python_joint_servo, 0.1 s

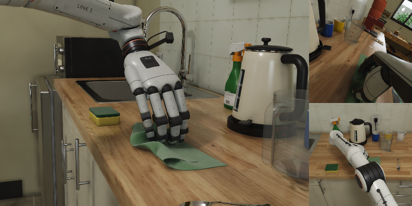R joints -31 58 44 -74 111 89, 748 240 933, 17 -2 -99, 5 -100 3, 56, tips 22 29 176, 30 104 177, 6 108 178, -17 102 173, -39 104 155. Torso joints 480. Camera 438 -448 1156, 36 91 -21, 93 -36 3
arm.servo_j([-0.550, 1.011, 0.768, -1.288, 1.940, 1.556])
arm.gripper.move(0.056)
arm.move_thumb(0.022, 0.029, 0.176)
arm.move_index(0.030, 0.104, 0.177)
arm.move_middle(0.006, 0.108, 0.178)
arm.move_ring(-0.017, 0.102, 0.173)
arm.move_little(-0.039, 0.104, 0.155)
torso.move(0.480)

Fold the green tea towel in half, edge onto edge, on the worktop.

arm.servo_j([-0.553, 0.955, 0.792, -1.296, 1.953, 1.518])
arm.gripper.move(0.057)
arm.move_thumb(0.021, 0.026, 0.176)
arm.move_index(0.030, 0.105, 0.177)
arm.move_ring(-0.017, 0.105, 0.173)
arm.move_little(-0.040, 0.107, 0.155)
